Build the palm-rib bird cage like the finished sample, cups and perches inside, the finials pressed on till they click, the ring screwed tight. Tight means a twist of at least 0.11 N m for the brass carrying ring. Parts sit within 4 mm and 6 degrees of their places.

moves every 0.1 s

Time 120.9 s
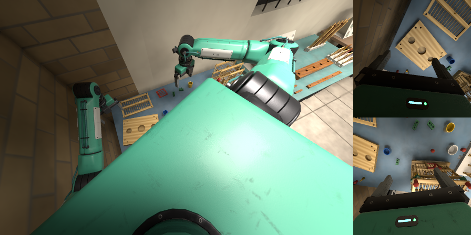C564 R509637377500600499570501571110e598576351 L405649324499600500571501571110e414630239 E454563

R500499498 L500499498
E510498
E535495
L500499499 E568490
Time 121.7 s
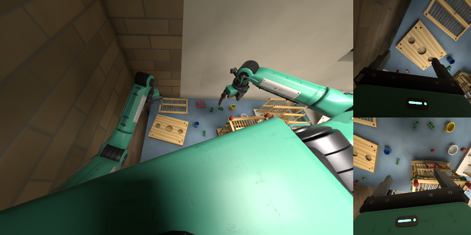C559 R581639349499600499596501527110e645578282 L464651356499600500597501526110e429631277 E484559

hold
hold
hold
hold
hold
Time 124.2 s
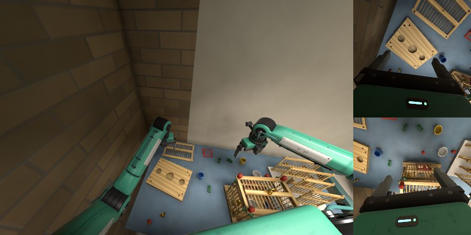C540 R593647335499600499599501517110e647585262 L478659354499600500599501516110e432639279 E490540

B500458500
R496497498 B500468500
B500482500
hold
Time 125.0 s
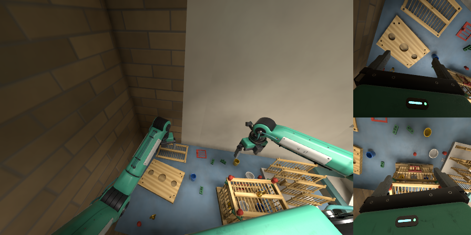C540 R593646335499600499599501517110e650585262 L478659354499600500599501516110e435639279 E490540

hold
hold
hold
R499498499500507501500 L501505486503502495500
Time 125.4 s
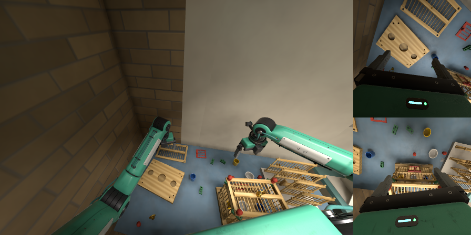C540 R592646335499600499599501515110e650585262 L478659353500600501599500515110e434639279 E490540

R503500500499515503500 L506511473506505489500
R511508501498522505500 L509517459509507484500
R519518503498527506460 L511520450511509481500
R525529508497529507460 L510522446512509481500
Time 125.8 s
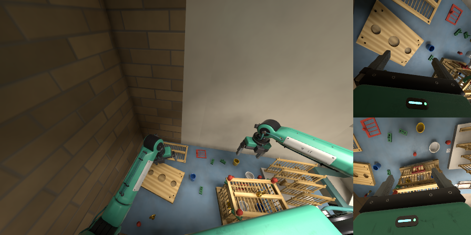C540 R599652337491600498598509480089e651583260 L482667335525596513597474502110e428652258 E490540

R528538513496529508466 L510521446513509482500
R527545518495529508500 L510520444513509484500
R525546521494529507500 L509518444513509486500
R521547523493529506500 L508516443513508488500
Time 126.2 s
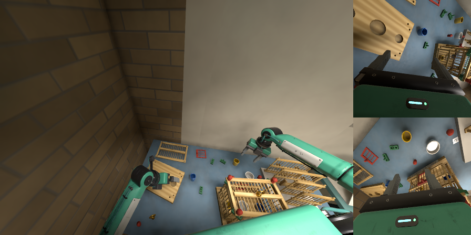C540 R610672346477597496577516439066e647595260 L486675311549583526587455482110e418659224 E490540

R518548525492529506500e472549517 L507514441513508489500
R514548527491528505500e466548524 L506512440512508492500
R510548527490527505500 L505510441512507495500
R505547525490527505500 L504508440512507497500
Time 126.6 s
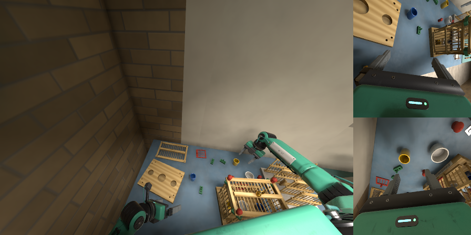C540 R617694358465593493543510410066e634614271 L489681285561572533579451463110e406653193 E490540

R500542520490526505500 L504506439511507499500
R495532512492520504500 L503505437510506501500
R492520505494514503500 L503504438509506503500
R495509501497507501500 L503502439509506505500
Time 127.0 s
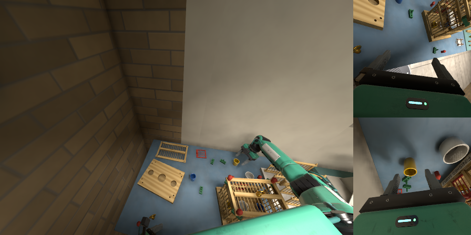C540 R615707363456590493517500401066e622622282 L490683258562568538575460448110e397640169 E490540

R498502500 L502501442508505505500
L501500453506504504500
L501501466504503504500
L500500482502502502500
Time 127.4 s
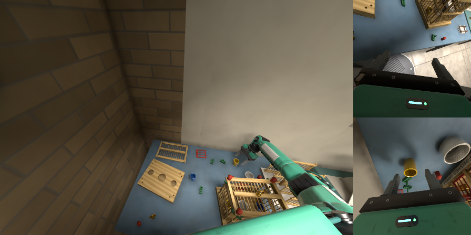C540 R615707364457590493517500401066e621623283 L491683240560569540575469441110e395626154 E490540

hold
hold
hold
hold
hold
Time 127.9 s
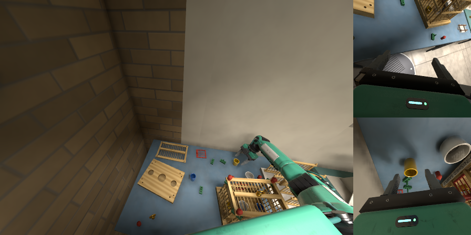C540 R615707364457590493517500401066e621623283 L491683240561569540574469441110e394626153 E490540

R500498498 L499500498
R500497498 L499500498
hold
hold
hold
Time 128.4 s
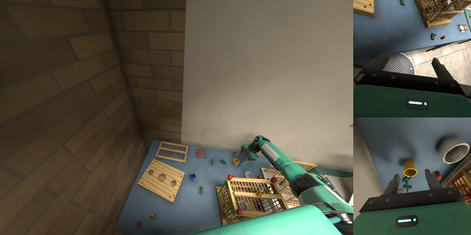C540 R615707363457590493517500401066e621622282 L491683240561569540574469441110e394625153 E490540

R497505501
R495512503
R492516502
R491517499
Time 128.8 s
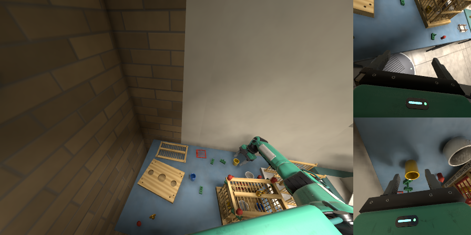C540 R613711364457590493517500401066e618624285 L491683240561569540574469441110e394625153 E490540

R494510498
hold
R500499499
R500499499500501500460
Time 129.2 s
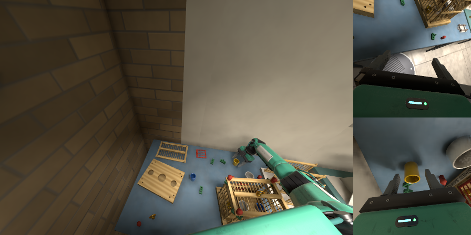C540 R612714364457590493516500401066e616625286 L491683240561569540574469441110e394625153 E490540

R499499499500500500460
R499498499500500500460
R499498499500500500461
R500497499
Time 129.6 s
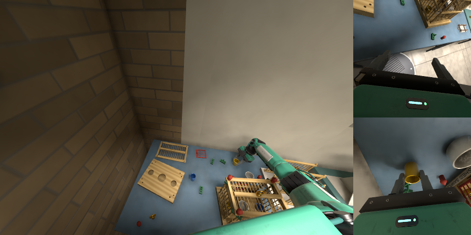C540 R612714364457590493516500401039e616625286 L491683240561569540574469441110e394625153 E490540

R499487499
R499477499
R500473499
R499475499
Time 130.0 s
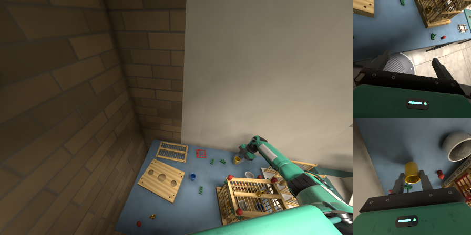C540 R612707364457590493516500401039e621623283 L491683240561569540574469441110e394625153 E490540

R499484500
hold
hold
hold
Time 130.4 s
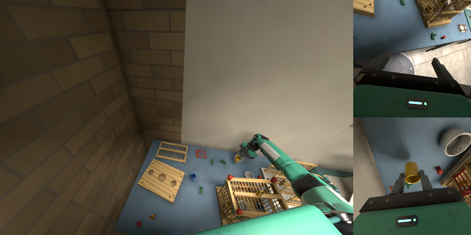C540 R612703364457590493516500401039e623622282 L491683240561569540574469441110e394625153 E490540

R494487498501496498500e504500494
R486476497503492497500
R469474495504486496500
R453478494504481496500
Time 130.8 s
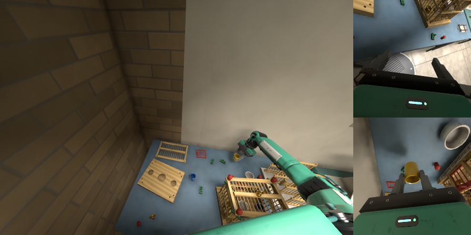C540 R605696363462592491529502404039e626620278 L490683240561569540574469441110e394625153 E490540

R444484494504478496500
R440490494504478496500
R439494493504478496500e484510510
R440495493503478497500e480512513
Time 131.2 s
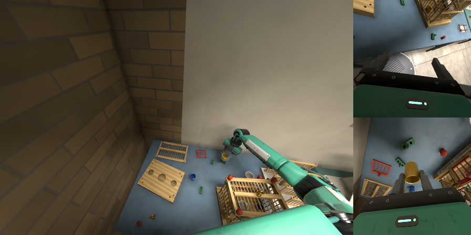C540 R580691361473595486559505419039e622622281 L491683240561569540574469441110e394625153 E490540

R439495494502478497500e476511518
R440496494501478496500e473509521
R441496493500477496500e469508524
R440495493500476496500e465508525
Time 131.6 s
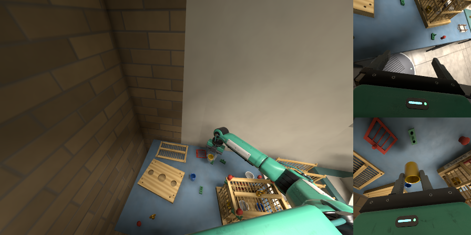C540 R554690359484597480583502444039e611627290 L491683240561569540574469441110e394625153 E490540

R441496491499475496500e461507525
R442498488498474496500e459506524
R442500483497474497500e458505522
R444502479496473497500e457505519
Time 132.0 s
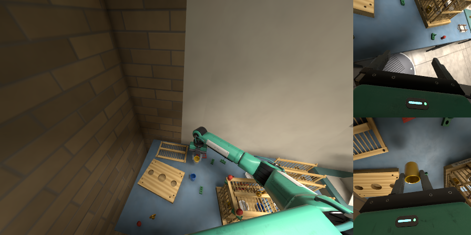C540 R529689354498597474598496480039e594629301 L491683240561569540574469441110e395625153 E490540

R447505474496473499500e458506514
R449509470495473500500e460506509
R453513466495473501500e462507505
R455515463494474502500e462508502
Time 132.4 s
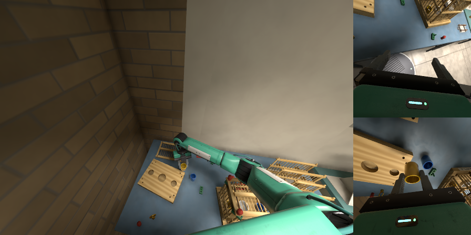C540 R506694342511595469597496522039e576632305 L491683240561569540574469441110e395625153 E490540

R459517462493476501500
R463518463493477501500e465500505
R474518471494483499500e470498505
R486515482495489498500
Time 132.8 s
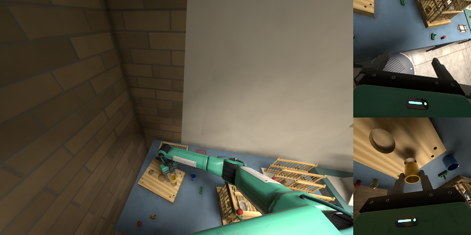C540 R491702327522591465585500553039e561633307 L491683240561569540574469441110e395625153 E490540

R494509490497495499500
hold
R501500499500500500500
hold
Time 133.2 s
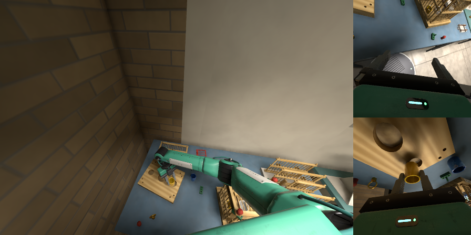C540 R489704325525590464582500557039e558634307 L491683240561569540574469441110e395625153 E490540

hold
hold
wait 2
R501500500
hold
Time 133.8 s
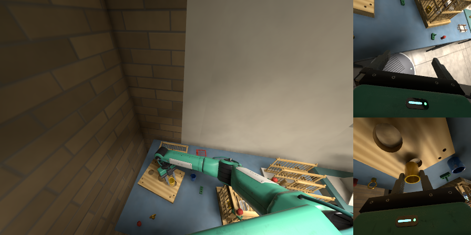C540 R489705325525590464582500557039e557634307 L491683240561569540574469441110e395625153 E490540

hold
hold
R507500501
R513501502
R511505501
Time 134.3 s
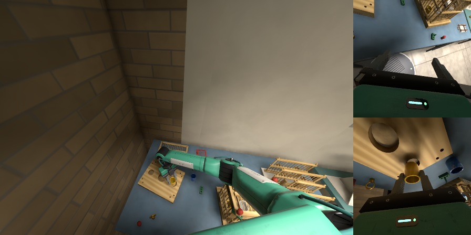C540 R491705326525590464582500557039e560634307 L491683240561569540574469441110e395625153 E490540

R504508499
R500509499
R500508500
R500505499
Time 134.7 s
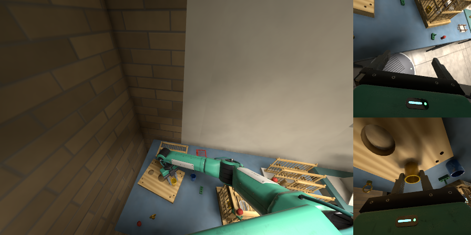C540 R492709326525590464582500557039e559634306 L491683240561569540574469441110e395625153 E490540

hold
R501499499
R501499499500500500500
R501500499
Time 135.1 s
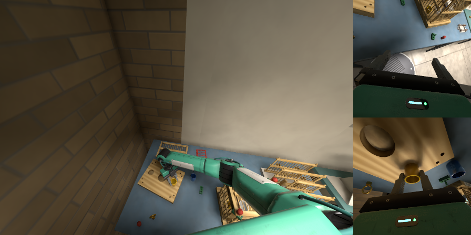C540 R492710326525590464582500557039e559634306 L491683240561569540574469441110e395625153 E490540

R501506499
R501511499500500500515
R501508499
hold
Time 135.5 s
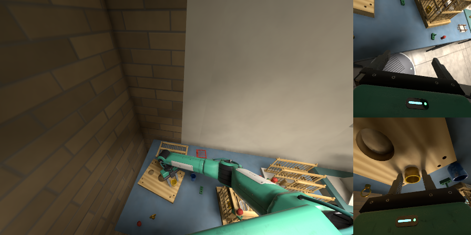C540 R492713326525590464582500557054e558635305 L491683240561569540574469441110e395625153 E490540

hold
R500497500
R500486500
R501476500
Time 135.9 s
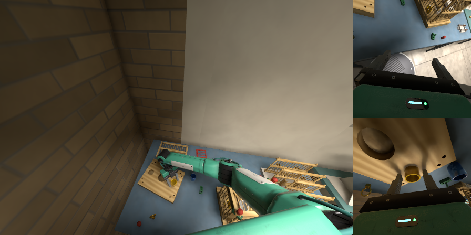C540 R492711326525590464582500557054e559634306 L491683240561569540574469441110e395625153 E490540

R503477500501496503500
R507481501502491506512e520497502
R521482506503484510500e535494502
R536483511504477513500e551488503
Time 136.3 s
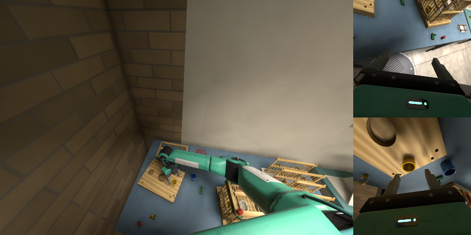C540 R496702327521593470573505568066e569632307 L491683240561569540574469441110e395625153 E490540

R549489516506475514500e562484500
R553496519507477513500e565473502
R543504515509480511500e552452519
R532509509509483510500e535435533
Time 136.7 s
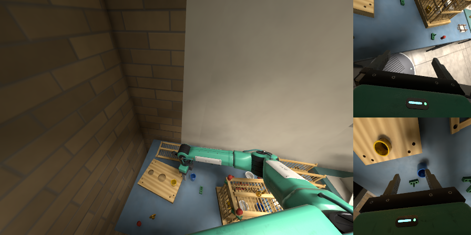C540 R516700334510599488544507590066e594619311 L491683240561569540574469441110e394625153 E490540

R525511505508485509500e518433534
R517511503507486507500e500441532
R509510502505487505500e486455527
R503505501502492502500e486476516
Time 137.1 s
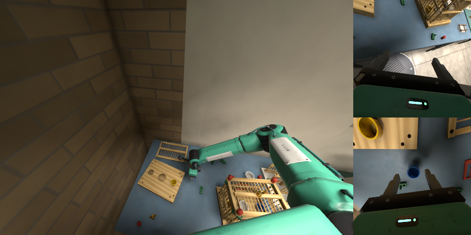C540 R524705336501600500523500597066e596594324 L491683240561569540574469441110e395625153 E490540

R501501500
R500500498500500500500
hold
R500499499
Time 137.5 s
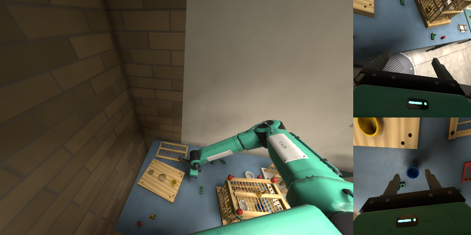C540 R524706336500600500521500598066e595592325 L491683240561569540574469441110e395625153 E490540

hold
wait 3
R499499499
hold
hold
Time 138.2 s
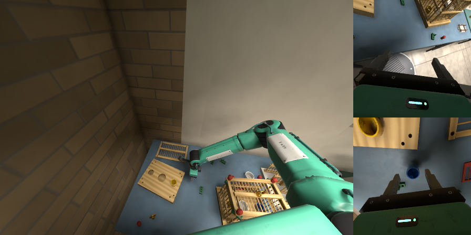C540 R524706336500600500521500598066e595592325 L491683240561569540574469441110e395625153 E490540

hold
R503509499
R506519499e494507500
R505522499e491507501
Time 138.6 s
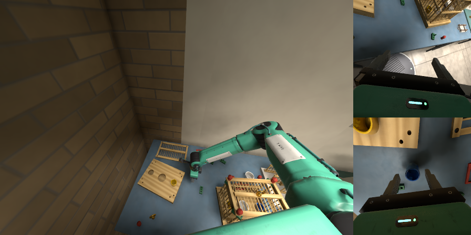C540 R526712336500600500521500598066e594594325 L491683240561569540574469441110e395625153 E490540

R501519499e490507501
R500511499
hold
hold
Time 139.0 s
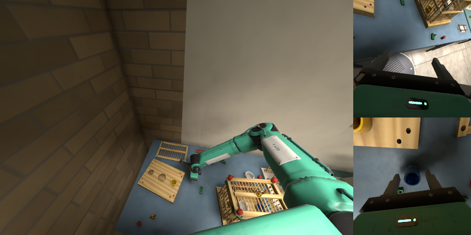C540 R526716336500600500521500598066e591596325 L491683240561569540574469441110e395625153 E490540

R500498499500500500460
R500499499500500500460
R500499499500500500460
R500499499500500500461
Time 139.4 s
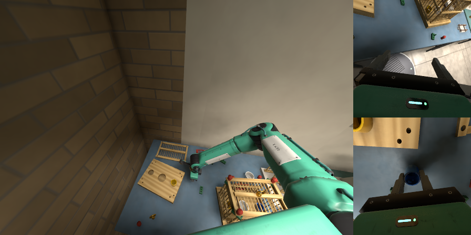C540 R526716336500600500521500598039e591596326 L491683240561569540574469441110e395625153 E490540

R500497500
R500488500
R500478499
R500474499
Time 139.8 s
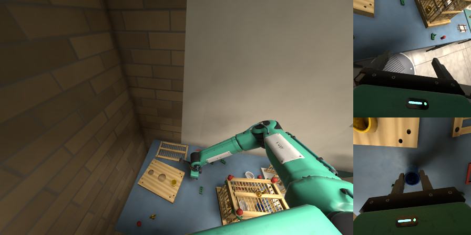C540 R526709336500600500521500598039e593593326 L491683240561569540574469441110e395625153 E490540

R499476499
R500485499
hold
hold
hold
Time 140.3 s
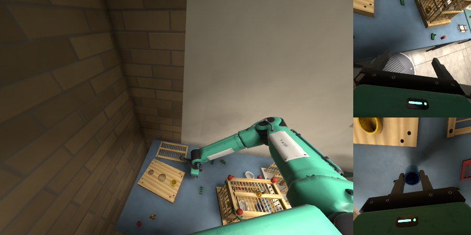C540 R526704336500600500521500598039e595589326 L491683240561569540574469441110e395625153 E490540

R489493499500505500500
R475486500500510500500
R459483503500515500500
R447485505500519500500
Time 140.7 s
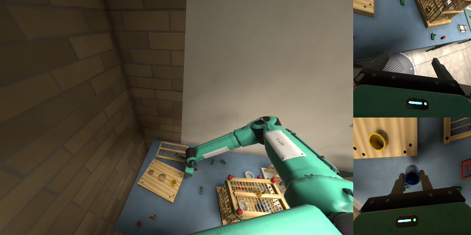C540 R515700337500600500534500594039e589589329 L491683240561569540574469441110e394625153 E490540

R441489507501522500500
R440493509501523501500
R440498510500521501500
R441503510500518500500
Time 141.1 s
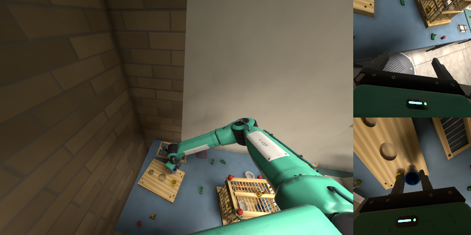C540 R490697341500600499563500577039e569595332 L491683240561569540574469441110e395625153 E490540

R441508508501515500500
R441510506501512501500
R442512504501510501500
R446512504501509501500
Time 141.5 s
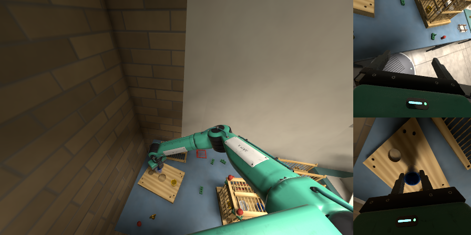C540 R464702344500600499577500563039e544603328 L491683240561569540574469441110e395625153 E490540

R458511502501507500500
R473509501501504500500
R487505501
R498501500501501501500
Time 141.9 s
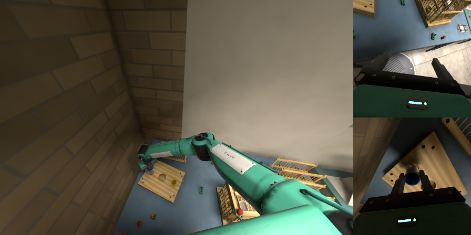C540 R450706345501600499582500557039e529607322 L491683240561569540574469441110e396625153 E490540

hold
hold
hold
hold
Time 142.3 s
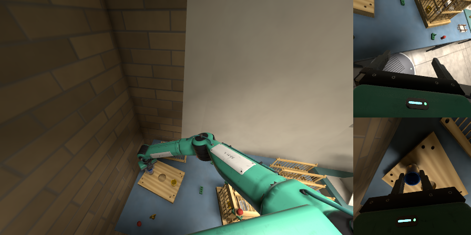C540 R450706345500600500582500557039e529607322 L491683240561569540574469441110e395625153 E490540

R501500499
R502502499
R502505499
R501507499
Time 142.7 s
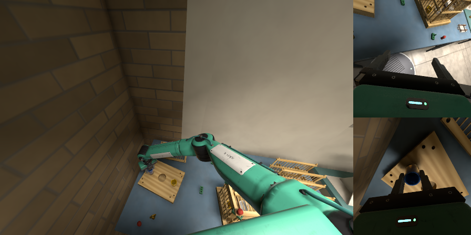C540 R450707345500600500582500557039e529608322 L491683240561569540574469441110e395625153 E490540

R501508499
R502508499
R501505499
hold
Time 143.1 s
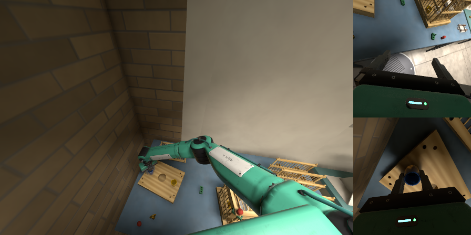C540 R450711345500600500582500557039e527610320 L491683240561569540574469441110e395625153 E490540

hold
hold
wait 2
R502498499
hold
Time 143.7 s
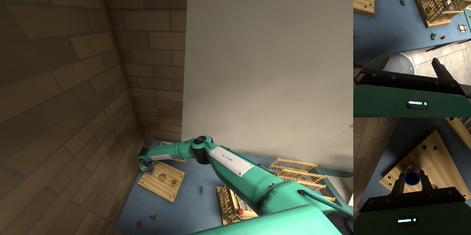C540 R450711345500600500582500557039e527610320 L491683240561569540574469441110e395625153 E490540

hold
hold
R501506500
R501511500500500500515
R501508499
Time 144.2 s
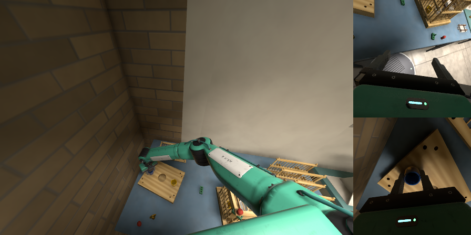C540 R450714345500600500582500557052e526611319 L491683240561569540574469441110e395625153 E490540

hold
hold
R502497499
R501486499
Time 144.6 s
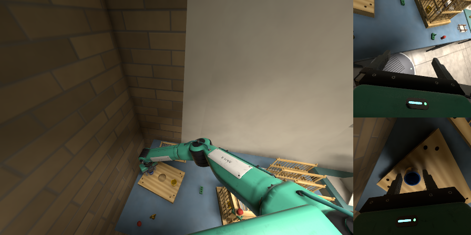C540 R451714345500600500582500557054e526612319 L491683240561569540574469441110e395625153 E490540

R502476500
R505475500499506500500
R514479500499513499500
R531482500498521498500
